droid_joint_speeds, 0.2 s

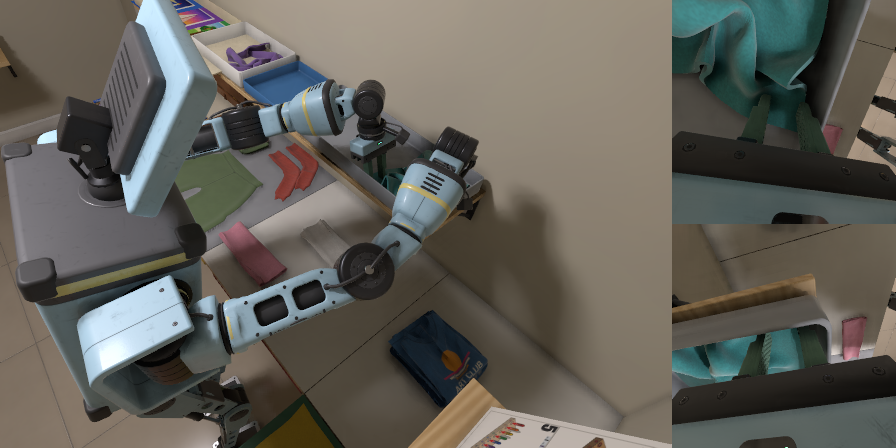R joints 104 15 -61 43 77 -108 -71, 623 -191 1161, -1 14 -99, -99 -13 -1, 32. L joints 105 -8 -58 36 73 -99 -41, 599 -33 1161, 5 -23 -97, -99 -13 -2, 32. Torso joints 499. Base. Camera 89 -599 1831, 37 54 -75, 84 -54 3

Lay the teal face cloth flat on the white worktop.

[-0.02, 0.00, 0.00, 0.01, -0.01, 0.01, 0.00, 0.71, 0.01, -0.03, 0.00, -0.08, -0.01, 0.02, -0.04, 0.71, -0.001, 0.000, 0.000, 0.00]
